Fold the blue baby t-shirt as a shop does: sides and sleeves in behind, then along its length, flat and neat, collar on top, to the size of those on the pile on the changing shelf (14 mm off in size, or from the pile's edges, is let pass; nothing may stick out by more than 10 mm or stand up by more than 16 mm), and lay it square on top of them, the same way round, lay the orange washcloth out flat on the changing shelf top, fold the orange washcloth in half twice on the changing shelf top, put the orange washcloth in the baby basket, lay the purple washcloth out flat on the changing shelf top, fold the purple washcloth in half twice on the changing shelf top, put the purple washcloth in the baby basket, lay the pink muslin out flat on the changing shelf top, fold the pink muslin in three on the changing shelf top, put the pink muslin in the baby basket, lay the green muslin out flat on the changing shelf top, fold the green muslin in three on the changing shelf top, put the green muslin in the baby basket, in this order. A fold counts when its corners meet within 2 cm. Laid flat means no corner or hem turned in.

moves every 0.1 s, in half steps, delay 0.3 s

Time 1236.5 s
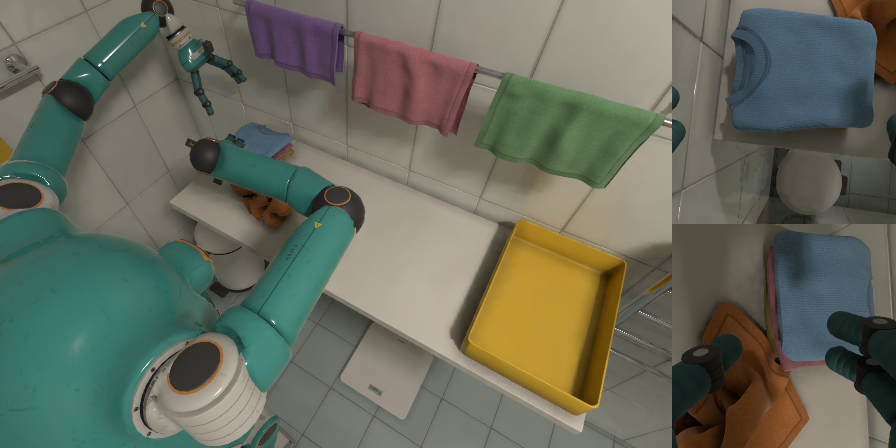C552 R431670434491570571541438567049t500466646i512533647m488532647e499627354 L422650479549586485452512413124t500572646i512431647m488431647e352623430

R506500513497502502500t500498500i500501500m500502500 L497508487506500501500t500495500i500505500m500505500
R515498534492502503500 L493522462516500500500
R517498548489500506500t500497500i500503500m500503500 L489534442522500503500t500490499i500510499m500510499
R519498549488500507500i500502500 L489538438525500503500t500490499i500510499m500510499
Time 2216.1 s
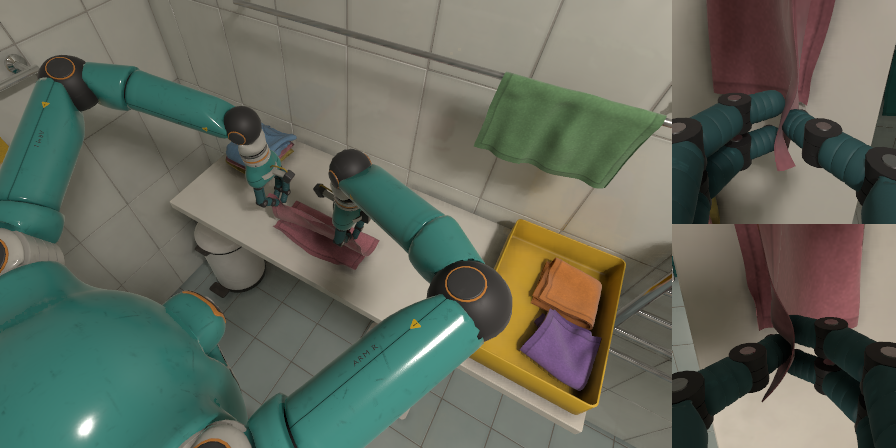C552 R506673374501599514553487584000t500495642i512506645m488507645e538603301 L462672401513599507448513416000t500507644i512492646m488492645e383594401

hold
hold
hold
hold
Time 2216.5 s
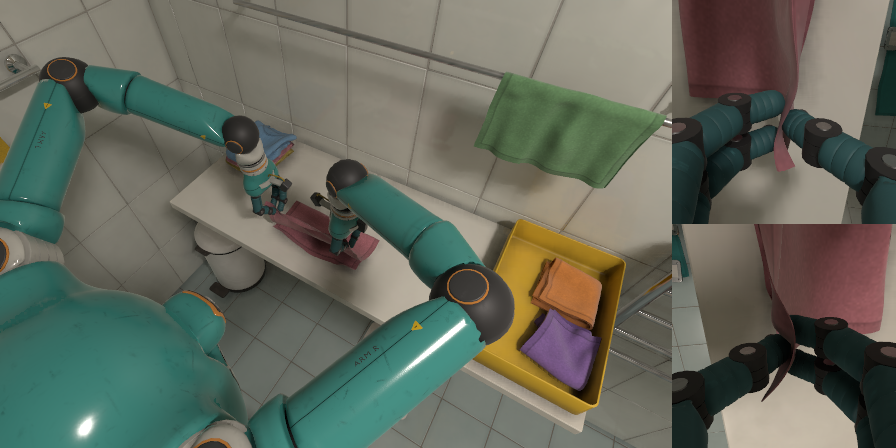C552 R504676371500599513553490584000t500495642i512506645m488507645e539603300 L460676398512599505448511416000t500507644i512492646m488492645e382595402

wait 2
R506488508502500499500 L505488509502500499500
R510476515503500498500 L511478517
R511472520503500498500 L511472520503500498500
R511472520503500498500 L509474518
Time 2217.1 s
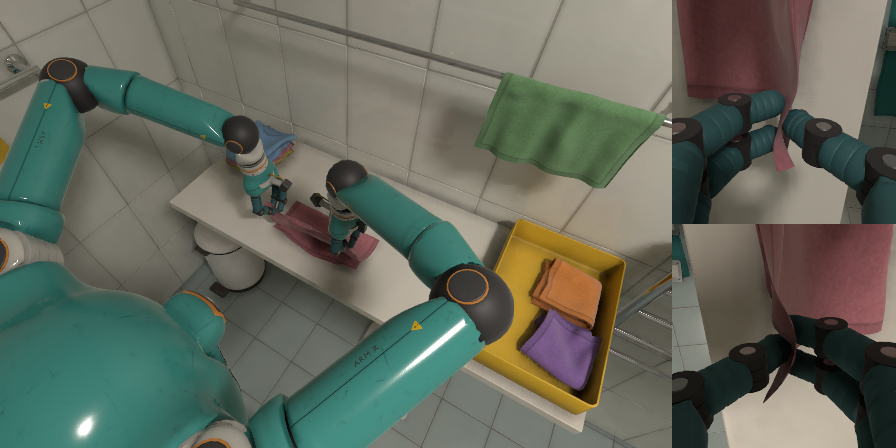C552 R504676371499599512553490584000t500495642i512506645m488507645e539603300 L460676398512599505447510416000t500507644i512492646m488492645e382594401

R512472518503500498500 L511472520503500498500
R512472518504500499500 L512472518504500499500
R512474518504500499500 L512472518504500499500
R512472518503500498500 L512472518503500498500
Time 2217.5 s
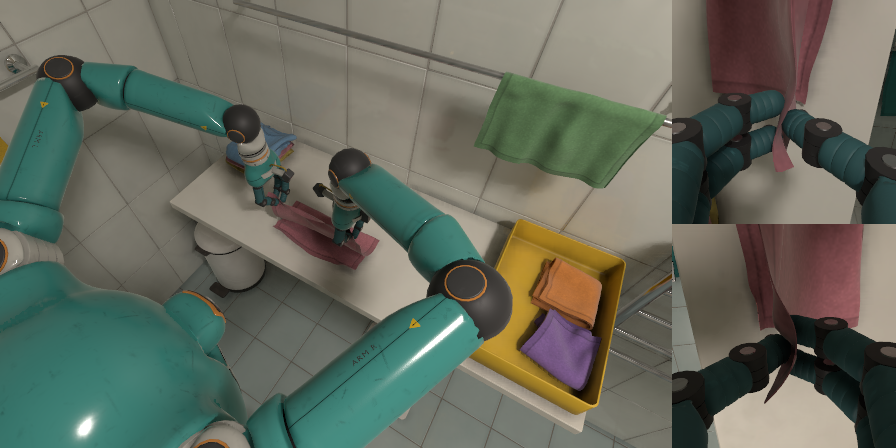C552 R507671375501599514553487584000t500495642i512506645m488507645e538602301 L463670401513599507448513416000t500507644i512492646m488492645e382593401

R511472520503500498500 L511472520503500498500
R511472520503500498500 L511472520503500498500e505484493
R512472518 L512474518e508486494
R512472518502500499500 L512472518504500499500
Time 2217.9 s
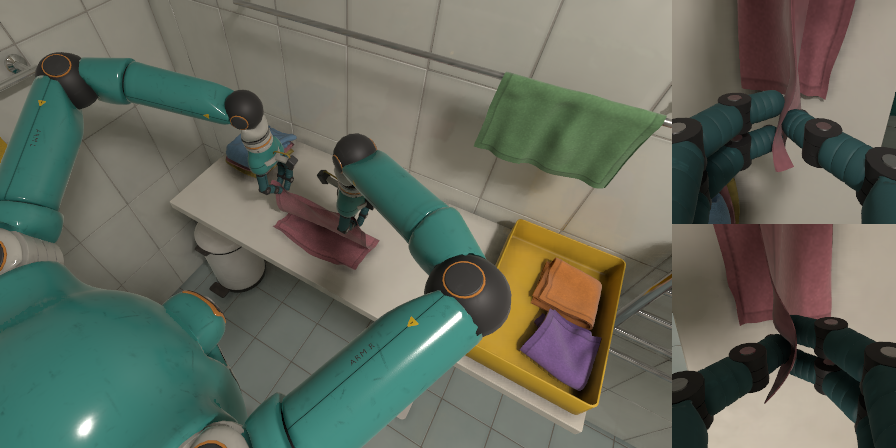C552 R509665379502599517552484584000t500495642i512506645m488507645e537600301 L465664405514599509448516416000t500507644i512492646m488492645e383592400

R513470520503500498500 L511472520
R513472520 L512472521
R512472521502500499500 L512472521502500499500
R513472520502500499500 L513470520
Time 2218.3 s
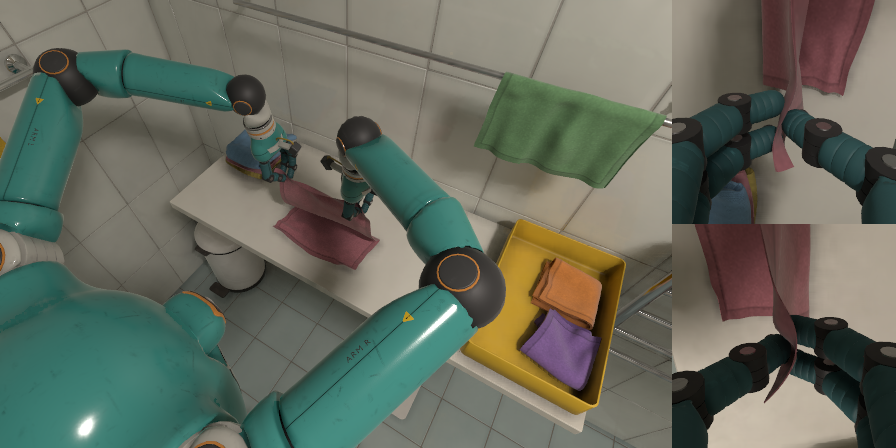C552 R512658384504598519552482583000t500495642i512506645m488507645e535597303 L468658410516598512448518417000t500507644i512492646m488492645e385589399

R511470517 L511470517503500498500
R508470514503500498500 L508470514
R506470511 L504470512
R506472508 L505472509
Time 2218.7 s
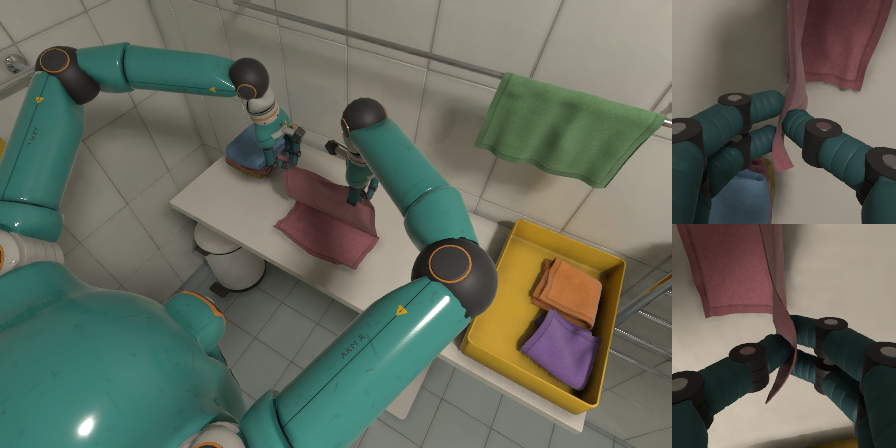C552 R515653388504598520552481583000t500495642i512506645m488507645e533596305 L471652414516598513448519417000t500507644i512492646m488492645e386588399

R502486503 L502486503
R499502496e501494494 L498502497
R494516489e507498489 L493516491
R493518488e510502490 L493520488
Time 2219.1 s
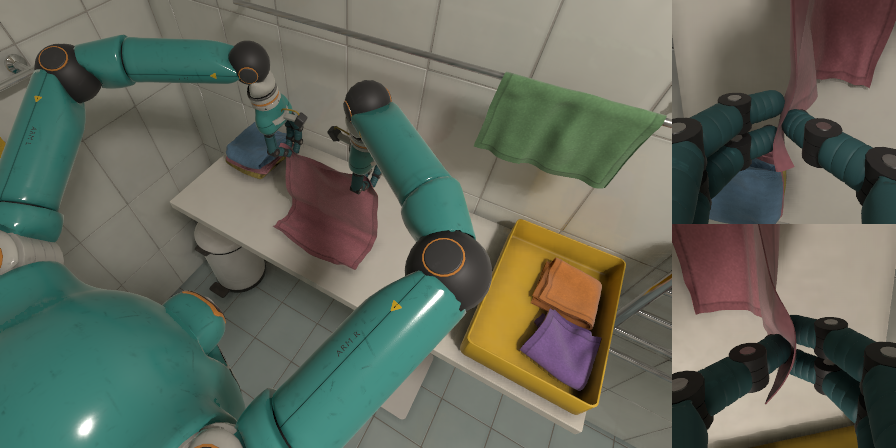C552 R516646390505598521552479583000t500495642i512506645m488507645e531594306 L472645417517598513448521417000t500507644i512492646m488492645e388586398

R492524486498500501500e509506493 L492524486
R490522485 L490522485498500501500
R491526482498500501500 L489524483
R489530480497500502500 L488530482498500501500
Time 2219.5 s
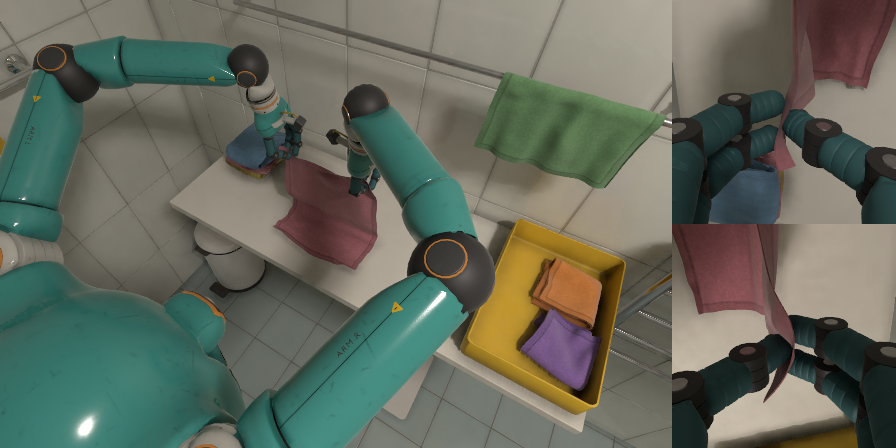C552 R515649388505598521552479583000t500495642i512506645m488507645e532594304 L471649414517598514448521417000t500507644i512492646m488492645e386587398

R489532480 L487532480497500502500
R487532480498500501500 L487534480e494504502
R487532480498500501500 L489532480e494504502
R489528480497500502500 L489528480498500501500e494504502
